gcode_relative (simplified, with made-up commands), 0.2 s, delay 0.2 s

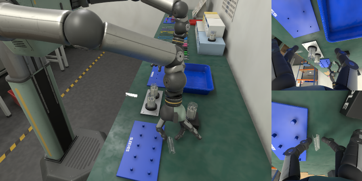R 673 -200 25, 5 -20 -98, 97 25 0, 26, tips 0 -23 145, 23 100 132, 0 21 147, -23 102 130. L 630 165 106, -15 -34 -93, 92 -39 0, 105, tips 0 62 145, 23 -102 129, 0 -61 147, -23 -102 129. Base. Camera 664 -664 568, -21 79 -58, 97 24 -3

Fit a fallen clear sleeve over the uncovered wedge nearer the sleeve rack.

T1 G91 G1 X-0.5 Y-0.5 Z9.3 A0.0 B0.0 C0.0 S26.7
T1 M100 (index) 0.0 1.0 -1.1
T2 G91 G1 X0.0 Y0.0 Z0.0 A0.0 B0.0 C0.0 S106.0
